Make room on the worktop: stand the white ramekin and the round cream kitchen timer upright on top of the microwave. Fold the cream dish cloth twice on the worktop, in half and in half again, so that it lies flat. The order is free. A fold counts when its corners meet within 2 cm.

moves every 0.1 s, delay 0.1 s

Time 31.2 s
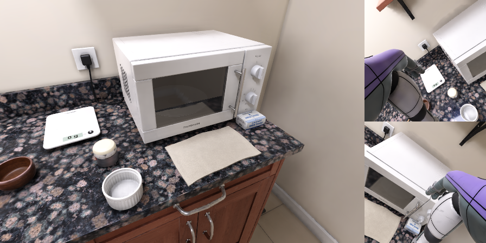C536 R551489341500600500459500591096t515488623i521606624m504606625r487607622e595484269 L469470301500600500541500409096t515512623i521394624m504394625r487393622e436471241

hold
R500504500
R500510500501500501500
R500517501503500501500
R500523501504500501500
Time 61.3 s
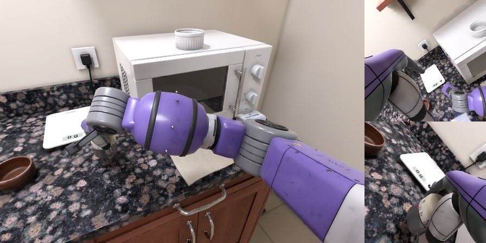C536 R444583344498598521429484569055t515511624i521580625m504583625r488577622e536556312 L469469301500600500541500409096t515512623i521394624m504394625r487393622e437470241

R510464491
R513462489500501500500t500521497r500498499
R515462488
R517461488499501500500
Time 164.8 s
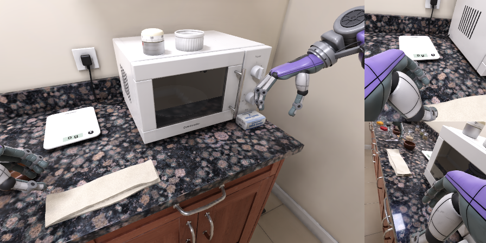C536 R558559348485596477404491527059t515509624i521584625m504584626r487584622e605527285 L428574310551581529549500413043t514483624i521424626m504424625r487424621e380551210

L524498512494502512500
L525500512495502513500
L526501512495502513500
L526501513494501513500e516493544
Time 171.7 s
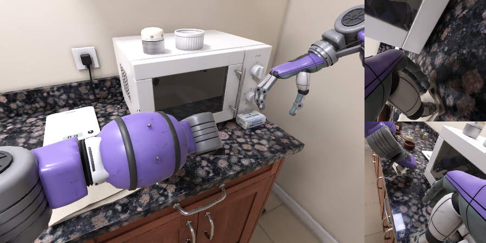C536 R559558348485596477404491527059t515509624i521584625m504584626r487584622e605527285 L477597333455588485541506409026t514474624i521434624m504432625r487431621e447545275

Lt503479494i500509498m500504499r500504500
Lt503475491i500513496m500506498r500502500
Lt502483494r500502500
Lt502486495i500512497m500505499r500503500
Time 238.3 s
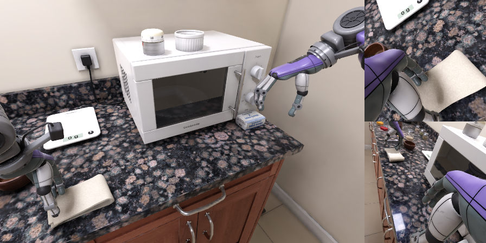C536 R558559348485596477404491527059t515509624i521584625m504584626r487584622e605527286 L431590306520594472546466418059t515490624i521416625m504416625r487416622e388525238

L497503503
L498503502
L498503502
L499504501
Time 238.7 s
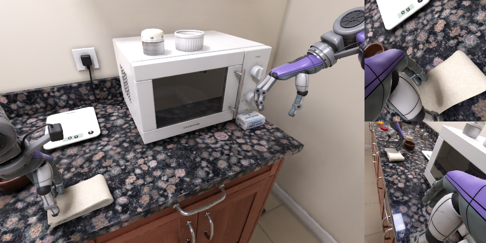C536 R558559348485596477404491527059t515509624i521584625m504584626r487584622e605527285 L430591306520594472546466418059t515490624i521416625m504416625r487416622e388525238

L499504501
L500503500
L500502500
hold
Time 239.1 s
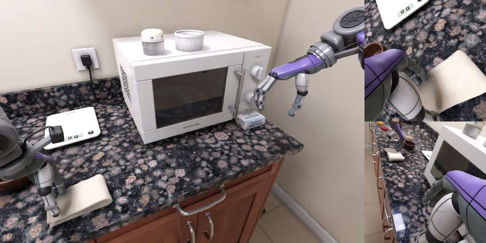C536 R558559348485596477404491527059t515509624i521584625m504584626r487584622e605527286 L429592307519594472546466418059t515490624i521416625m504416625r487416622e388526238

Li500499500m500499500
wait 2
L499499500i500499501m501499501
L499498501
L499496501
L500495501i500499500m500499500
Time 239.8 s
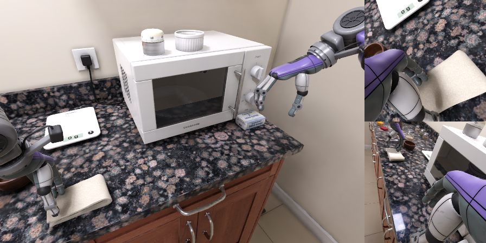C536 R558559348485596477404491527059t515509624i521584625m504584626r487584622e604527286 L429591307519594472546466418059t515491624i521416626m505416626r487416622e388526238

L500493501
L500491501t500501500r500499500
L498488499501500499500
L495486497502499498500t500502500i500498499m499498499r500497500
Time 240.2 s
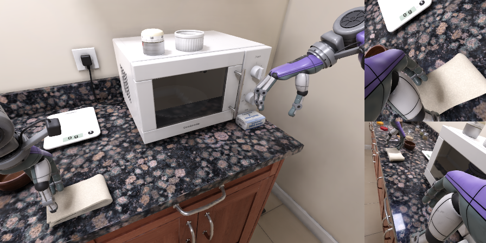C536 R558559348485596477404491527059t515509624i521584625m504584626r487584622e605527286 L429588307520594472546466418061t515491624i521415626m505415626r487415622e389525238

L490481495503499496500t500502500
L486476494505498494500t500503500i500498500m500498500r500497500
L483475492506498493500t500503500i500498500m500498500
L481476490506498493500
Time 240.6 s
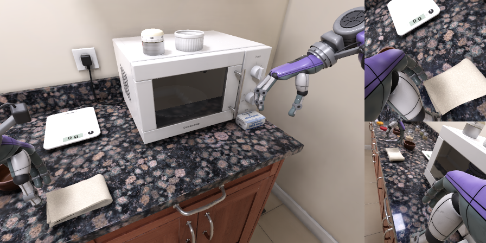C536 R558559348485596477404491527059t515509624i521584625m504584626r487584622e605527285 L424578305528594479545468417066t515494624i521412625m504413625r487412622e384523228

L479478488506498492500t500503500i500498500m500497500r500497500
L478480486506498491500t500502500m500498500r500498500
L476481484507498491500t500503500i500497500m500497500r500496500e490502462
L475483483507498491500r501498500
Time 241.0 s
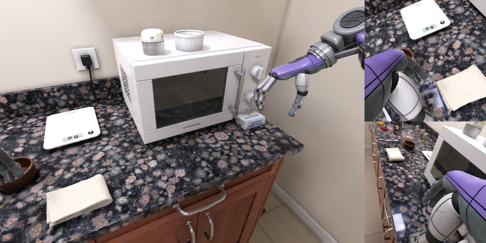C536 R558559348485596477404491527059t515509624i521584625m504584626r487584622e604527286 L415569300540591489544471415071t515496624i521410625m504410625r487409622e379524213

L473486483507498490500t500504500i500496500m500496500r501497500
L472489483507497489500t500502500i500498500m500498500r500499500
L477493485506498491500t500503500i500497500m500497500r500497500
L484495489505499494500
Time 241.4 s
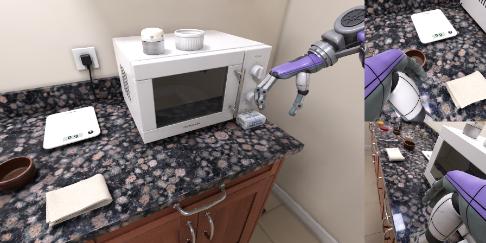C536 R558558348485596477404491527059t515509624i521584625m504584626r487584622e605527285 L404563293553585500543473414077t515500624i521407625m504407625r488407622e377527198

L492498495m500499500
hold
hold
hold
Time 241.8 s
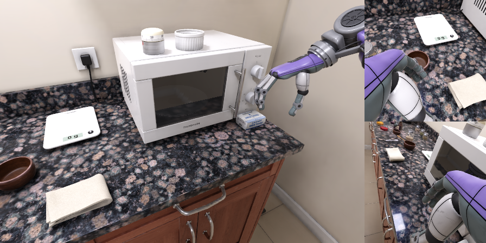C536 R558559348485596477404491527059t515509624i521584625m504584626r487584622e605527285 L402563292555584502542474413080t515501624i521406625m504406625r488405622e377528195

hold
hold
hold
hold
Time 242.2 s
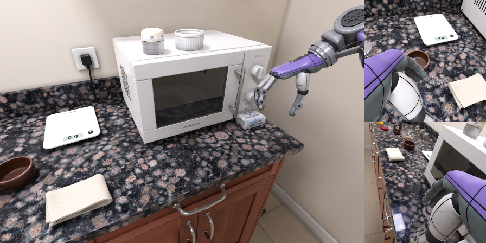C536 R559559348485596477404491527059t515509624i521584625m504584626r487584622e605527285 L402563292555584502542474413080t515501624i521406625m504406625r488405622e377528195

hold
hold
hold
hold
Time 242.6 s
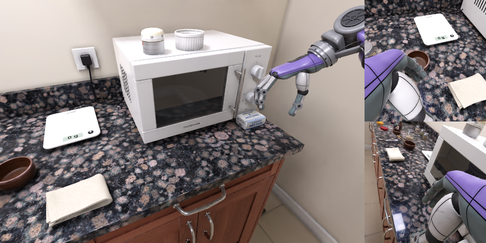C536 R559559348485596477404491526059t515509624i521584625m504584626r487584622e605527285 L402563292555584502542474413080t515501624i521406625m504406625r488405622e377528195

done
